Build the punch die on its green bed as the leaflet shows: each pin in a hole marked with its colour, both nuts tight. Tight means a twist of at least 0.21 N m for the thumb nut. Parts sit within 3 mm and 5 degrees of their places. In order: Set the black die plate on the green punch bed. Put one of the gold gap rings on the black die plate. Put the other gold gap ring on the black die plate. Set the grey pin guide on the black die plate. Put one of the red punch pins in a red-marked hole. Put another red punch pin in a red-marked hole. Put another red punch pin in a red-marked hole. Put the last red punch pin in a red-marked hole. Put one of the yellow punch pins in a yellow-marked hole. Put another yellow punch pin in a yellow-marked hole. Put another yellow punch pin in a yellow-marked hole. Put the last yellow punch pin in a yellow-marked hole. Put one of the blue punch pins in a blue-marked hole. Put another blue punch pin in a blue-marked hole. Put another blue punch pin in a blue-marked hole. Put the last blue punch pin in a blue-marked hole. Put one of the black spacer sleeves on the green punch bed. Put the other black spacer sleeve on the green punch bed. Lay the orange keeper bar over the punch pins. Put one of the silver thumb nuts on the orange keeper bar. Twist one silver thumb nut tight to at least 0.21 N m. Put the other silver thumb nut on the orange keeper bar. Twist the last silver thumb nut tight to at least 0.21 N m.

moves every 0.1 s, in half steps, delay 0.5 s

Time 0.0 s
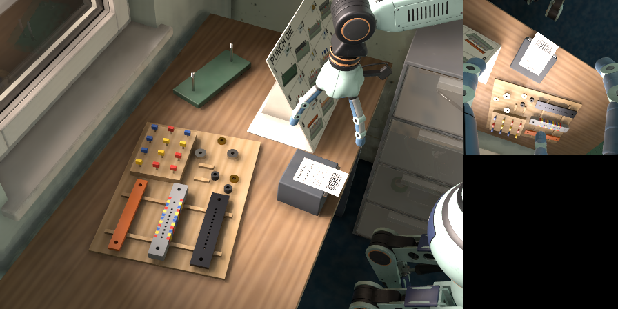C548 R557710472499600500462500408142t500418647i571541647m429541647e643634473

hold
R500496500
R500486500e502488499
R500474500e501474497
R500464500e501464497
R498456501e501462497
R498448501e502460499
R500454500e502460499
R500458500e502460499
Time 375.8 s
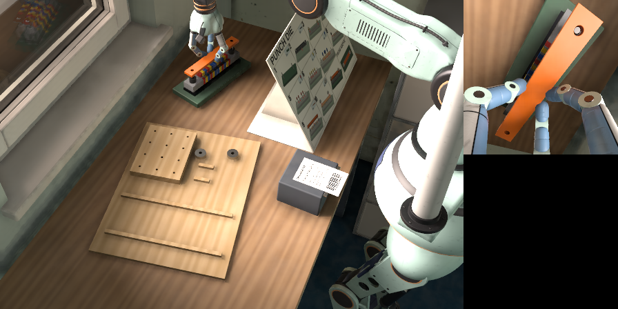C548 R487758582505600498421505561022t500471647i510510644m487509643e549672531

R500494500
R500488500
R500486500
R500488500
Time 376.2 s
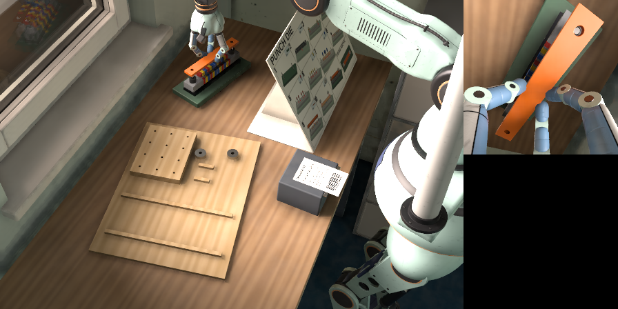C548 R487758582503600497421504561022t500471647i510510644m487509643e550671531

hold
hold
hold
R503484486
R505472472
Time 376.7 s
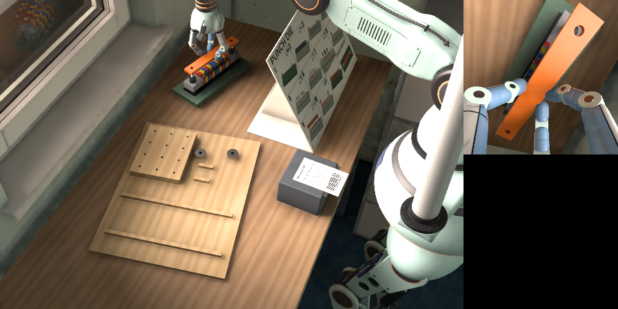C548 R487757582503600497421504561022t500471647i510510644m487509643e550670531

R507474452503500500500
R511490436504500498500
R511502442
R508512460503500500500
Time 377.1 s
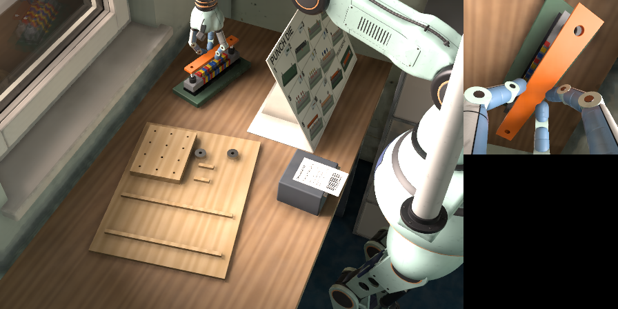C548 R487756582503600497421504561022t500471647i510510644m487509643e550670531

R505510480
hold
hold
hold
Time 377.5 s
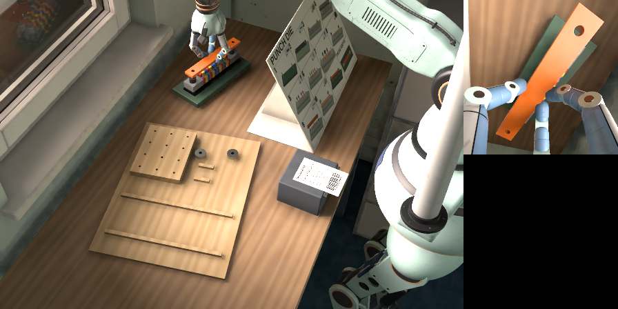C548 R488752572503600499421503561022t500471647i510510644m487509643e550655525

R498502520499500499500
R494504541497500497500
R491506555496500496500
R490506560496500496500
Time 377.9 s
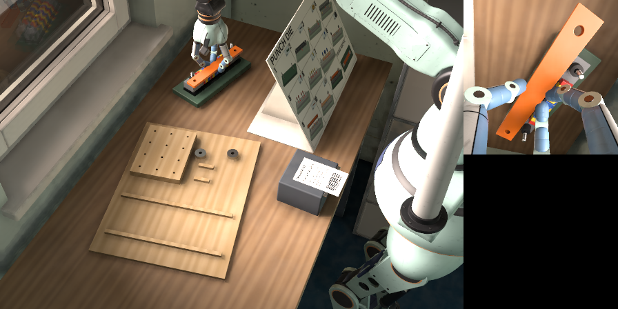C548 R490754567503600501421502561022t500471647i510510644m487509643e550650523

R494508550
R498506537499500499500
R498502520
hold
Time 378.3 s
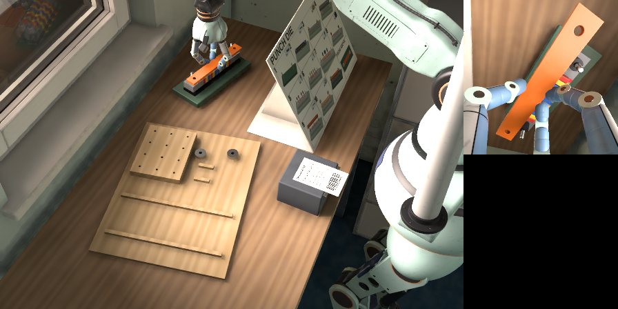C548 R489755571504600500421504561023t500471647i510510644m487509643e550656525

hold
hold
hold
R499498499503500500500
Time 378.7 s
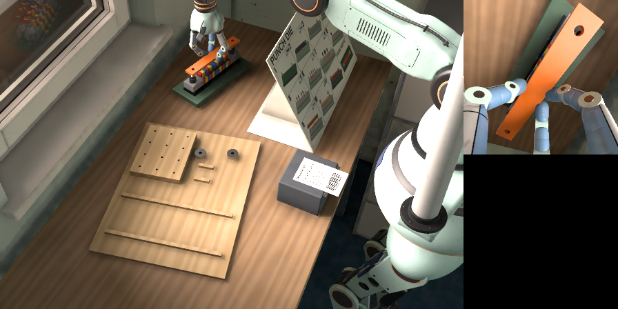C548 R488757581507600497421507561023t500471647i510510644m487509643e549672531

R500500497
R500504497
R499508499
R500510500
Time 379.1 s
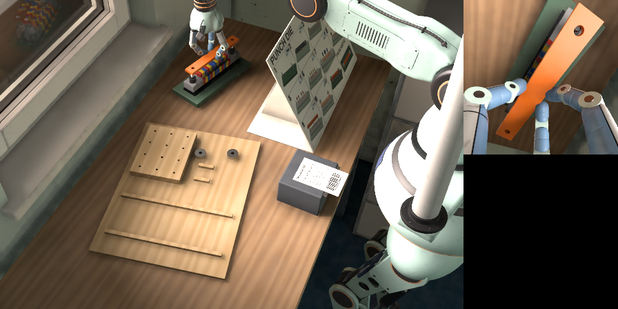C548 R487757582507600497421507561023t500471647i510510644m487509643e549675531

R500496500
hold
hold
hold
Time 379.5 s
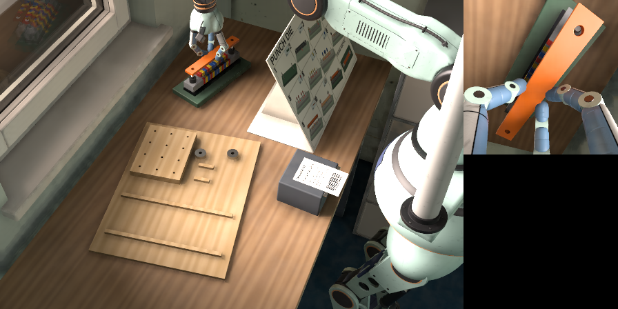C548 R487758582506600498421506561023t500471647i510510644m487509643e549673531

hold
hold
R500496500
R500494500
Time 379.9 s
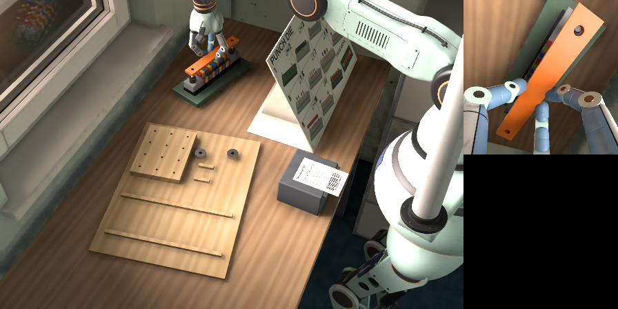C548 R487758582507600498421506561022t500471647i509510643m487509643e549674531

R501492499
hold
R500496500
hold
hold
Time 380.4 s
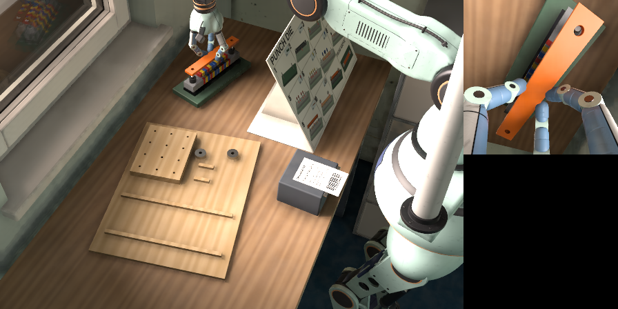C548 R487758582506600498421506561023t500471647i509510643m487509643e549674531

hold
R501482487
R504470470501502499500
R506470448
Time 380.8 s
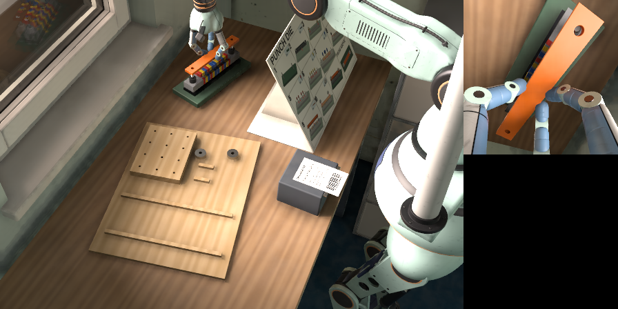C548 R487757582506600498421506561023t500471647i509510643m487509643e549673531

R508484431
R507500438500500500500
R505512457
R504510479500500500500
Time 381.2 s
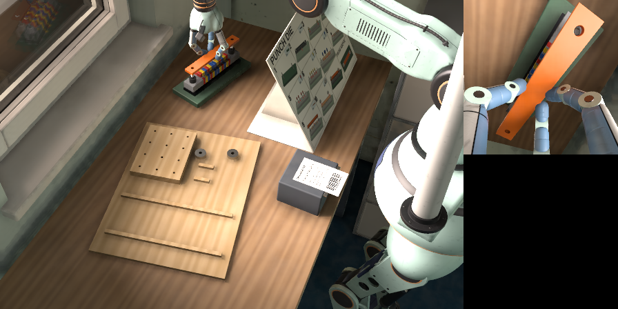C548 R487755580506600498421506561023t500471647i509510643m487509643e549671530

hold
hold
R500498500
R500500503
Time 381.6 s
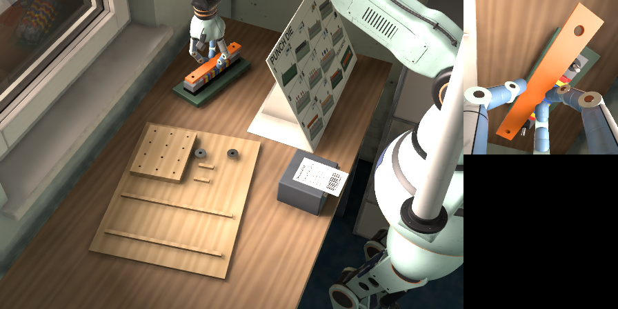C548 R489753568507600499422506562023t500471647i510510643m487509643e549655524

R498502520
R497502541
R494504555
R494508558501500501500
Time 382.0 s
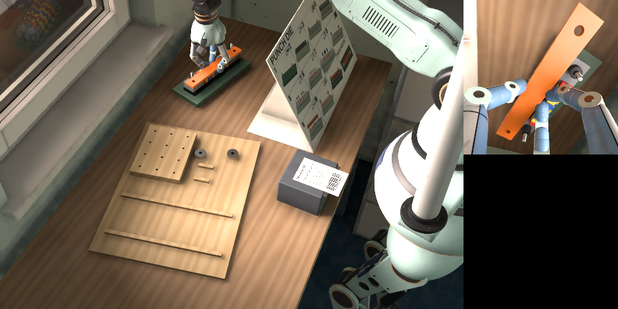C548 R489754566506600499422505562023t500471647i510510643m487509643e549653523

R497508550
R498506537
R498502520
hold
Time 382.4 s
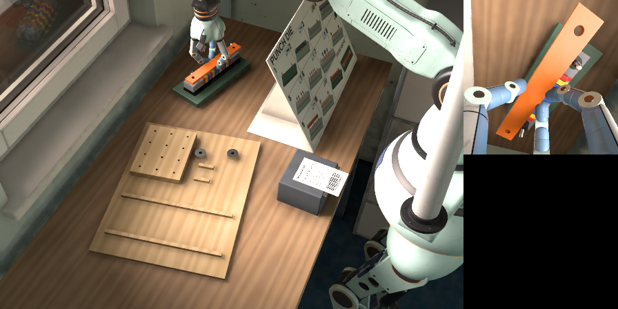C548 R488755570507600499422506562023t500471647i510510643m487509643e549657525

R500498500
hold
hold
R500498500499500499500
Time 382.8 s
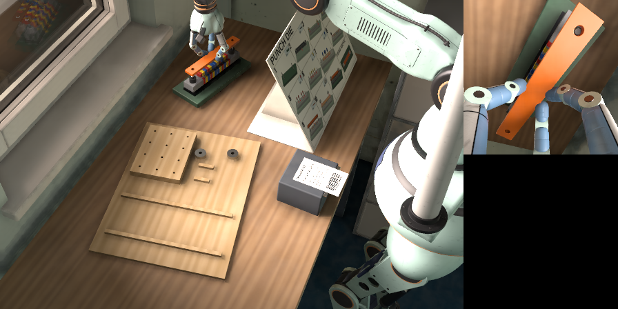C548 R487757582506600500422505562023t500471647i510510643m487509643e549669530

hold
R500502500499500499500
R500506500
R500510500
R500498500
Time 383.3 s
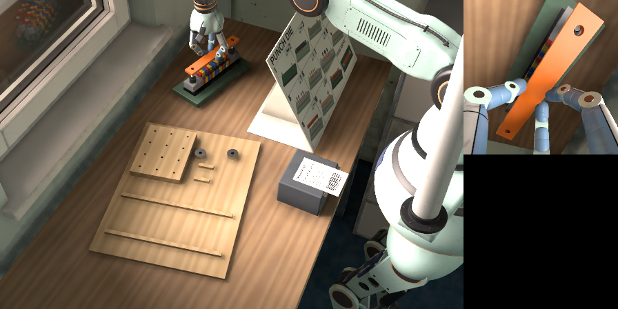C548 R487757582506600500422505562023t500471647i510510643m487509643e549670530

R500496500
hold
hold
hold
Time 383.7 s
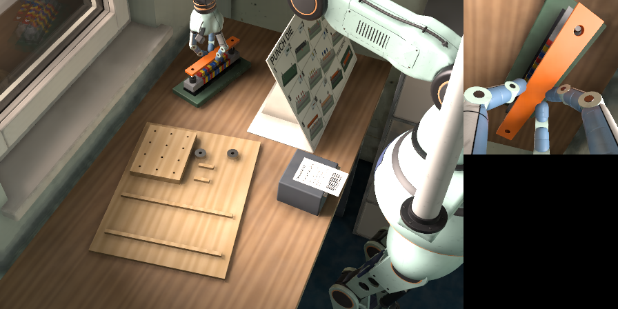C548 R487758582507600499422506562023t500471647i510509643m487509643e549673530

hold
R501498501
R503500503
R502500504
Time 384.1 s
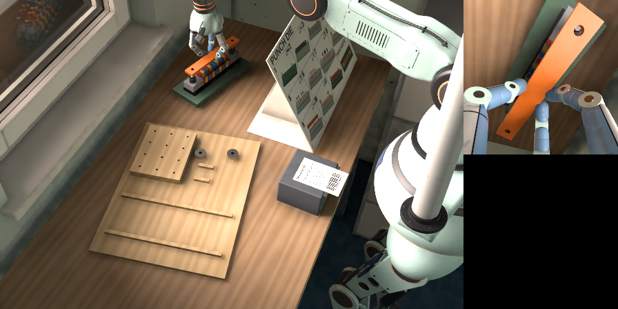C548 R487758582507600499422506562023t500471647i510510643m487509643e549673530

R497500503
R496500499
R496500496
R497500494
R500500494
R503500494
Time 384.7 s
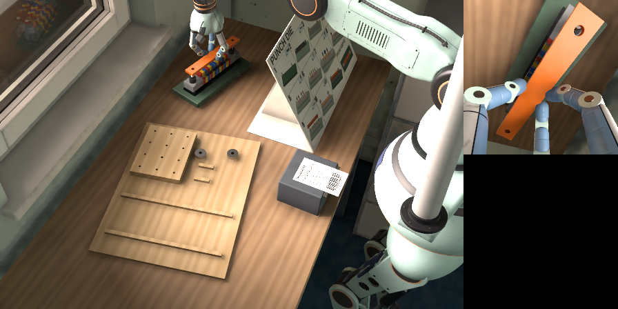C548 R488758583507600499422506562023t500471647i510510643m487509643e549674531

R506500497
R506496500
R506496503
R506496506
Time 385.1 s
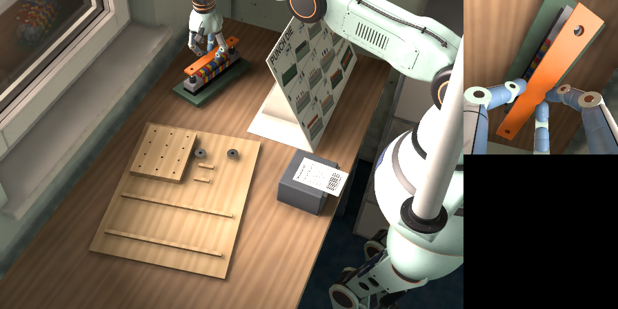C548 R487758582507600499422506562023t500471647i509510643m487509643e549675530

R504496507
R502498504
R500498503
hold
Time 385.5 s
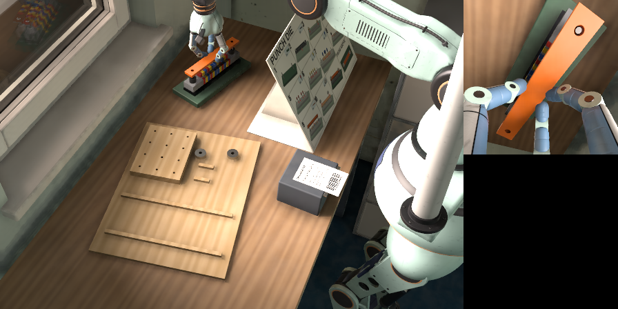C548 R487758581507600499422506562023t500472647i510510644m487509643e549672530

R500496503500500500500
hold
hold
hold
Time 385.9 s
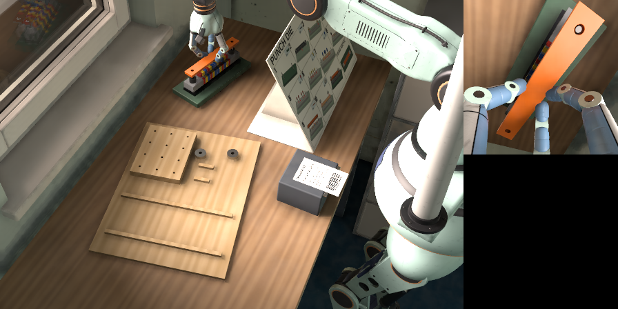C548 R487758582507600499422506562023t500471647i510510644m487509643e549673530

R503494503
hold
R501494501
R501496501
hold
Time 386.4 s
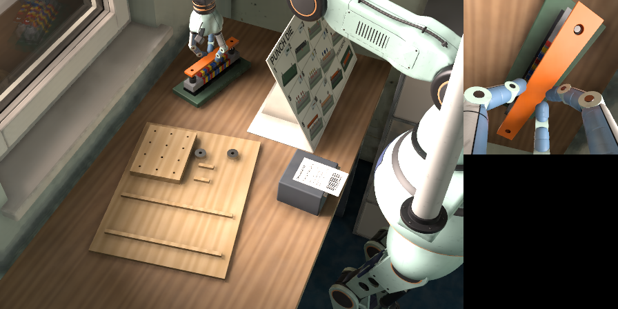C548 R487758582507600499422506562023t500471647i510509644m487509643e549673530

hold
R501498501
R500500500503500500500
hold
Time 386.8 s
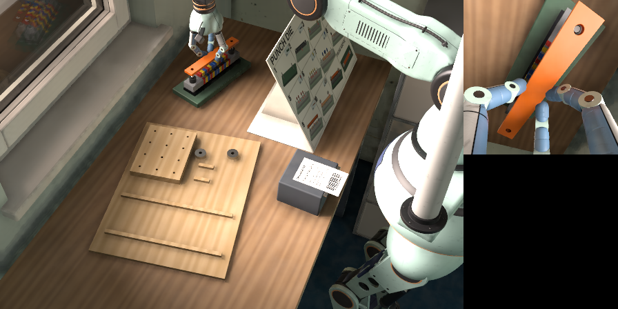C548 R487757582507600499422506562023t500471647i510509644m487509643e549673530

hold
R500496500501500499500
R500494500
R501490499
R500488500
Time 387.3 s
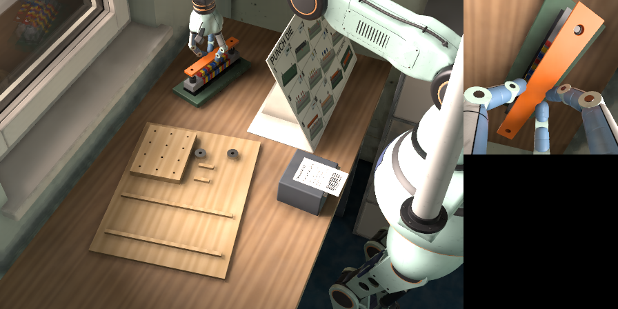C548 R487758582507600500422505562023t500471647i510510644m487509643e549672530

R500488500
hold
hold
hold
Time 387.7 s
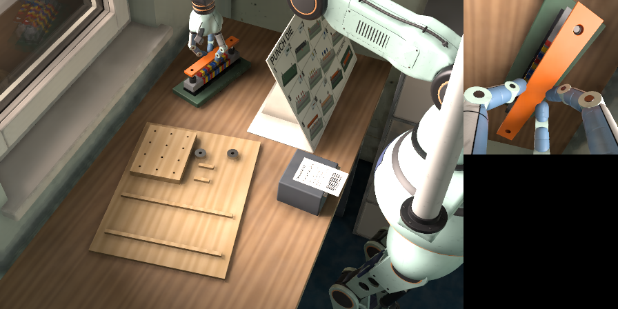C548 R487757582507600500422505562023t500471647i510510644m487509643e548672530

R504484490
R509474479
R515476459497500500500
R520488444
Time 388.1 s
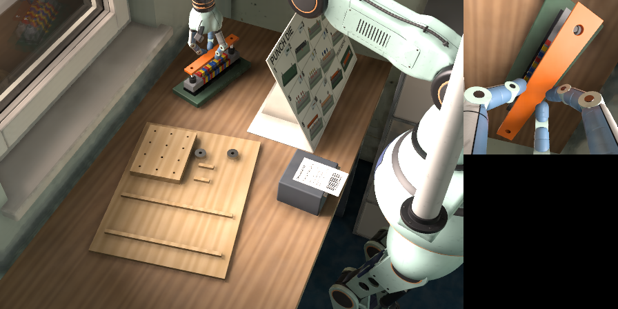C548 R487756582507600501422505562023t500471647i510510644m487509643e549671530

R517500453497500500500
R512510467497500500500
R505512483
hold
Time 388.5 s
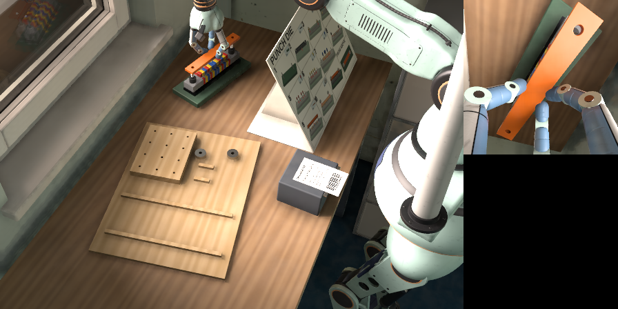C548 R488753580507600501422505562023t500471647i510510644m487509643e549665528

R501498499
hold
hold
R495500517
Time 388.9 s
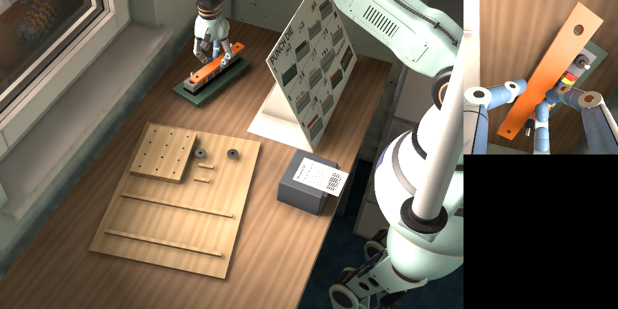C548 R491754570507600499422506562023t500471647i510509644m487509643e550654525

R489502534
R485506547499500499500
R486508550
R488508541
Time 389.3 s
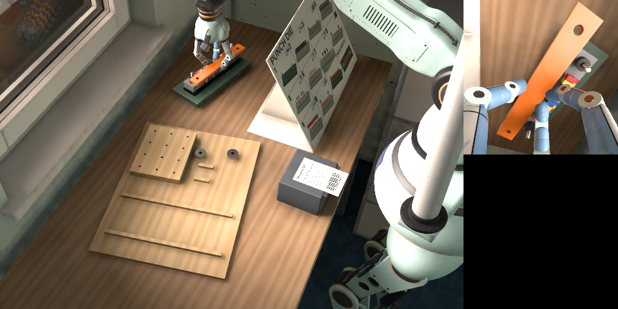C548 R491754569507600498422507562023t500471647i510510644m487509643e550654525

R492504528
R496502513
R499500504
hold
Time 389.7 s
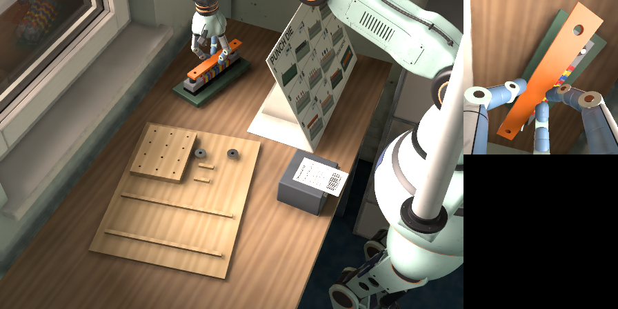C548 R489755575507600498422507562023t500471647i510510644m487509643e549662528

hold
hold
hold
R500498497501500501500
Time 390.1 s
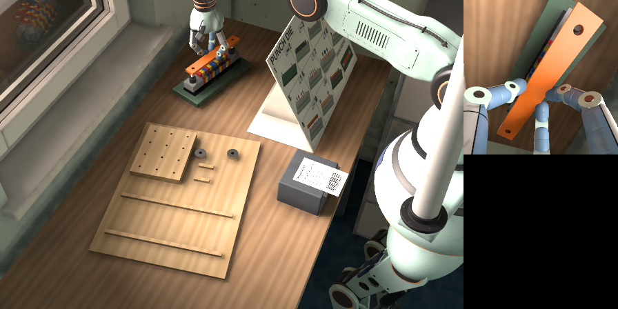C548 R488757582508600497422508562023t500471647i510510644m487509643e549674531

R500502497
R500506500
R500510500
R500510500
R500496500
hold
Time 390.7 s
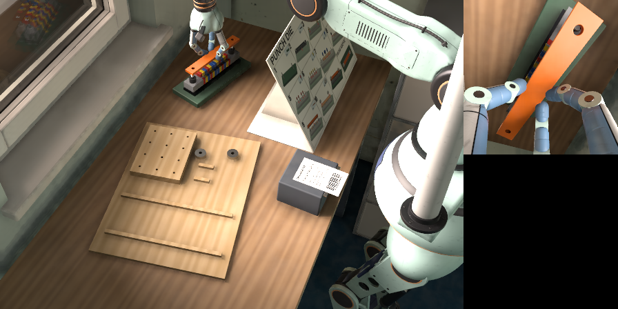C548 R488757582507600498422507562023t500471647i510510644m487509643e549673531

hold
hold
hold
hold
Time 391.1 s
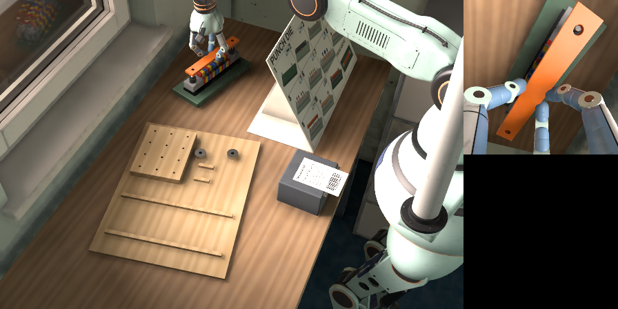C548 R487758582507600498422506562022t500471647i510509643m487509643e549674531

R500496500
R501494499
R501494499
R500494500
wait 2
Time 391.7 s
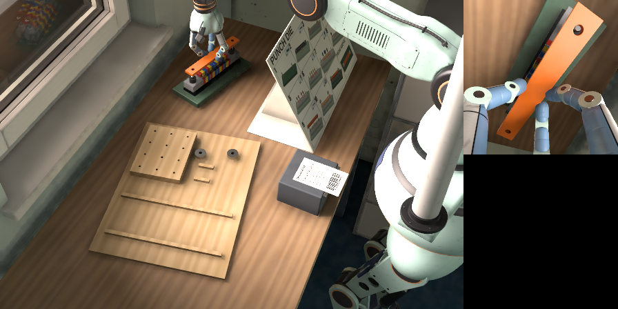C548 R487758582507600498422506562023t500471647i510509644m487509643e549673531

hold
R504484490
R508470477
R512470456
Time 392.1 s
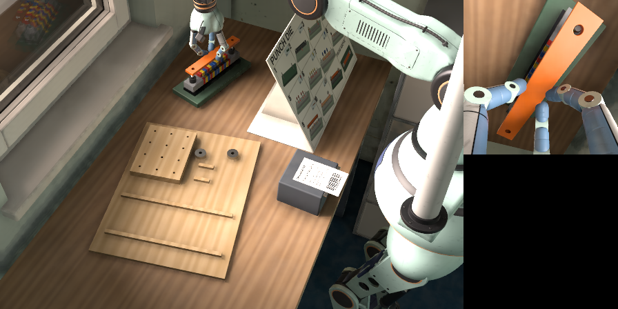C548 R488757582507600498422506562023t500471647i510509644m487509643e549673531

R517484442
R516500449
R512510464
R507510481
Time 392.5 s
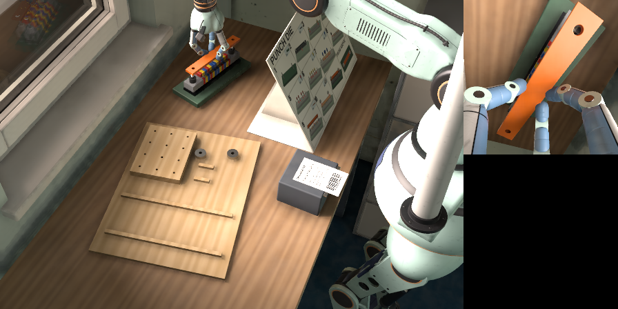C548 R488755581507600498422506562023t500471647i510509644m487509643e549671530

hold
hold
hold
R493500519496500496500
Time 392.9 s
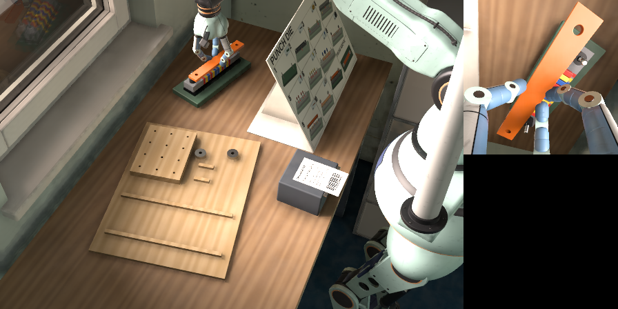C548 R491753570507600499422506562023t500471647i510509644m487509643e550655525

R485502536491500492500
R483504544490500490500
R485504536491500489500
R493502519
R500500506499500499500
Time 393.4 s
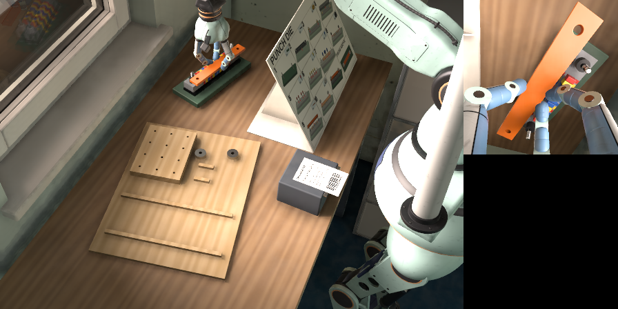C548 R492754569507600498422506562023t500471647i510509644m487509643e550653524

hold
hold
R497500506503500503500
R495498511506500506500
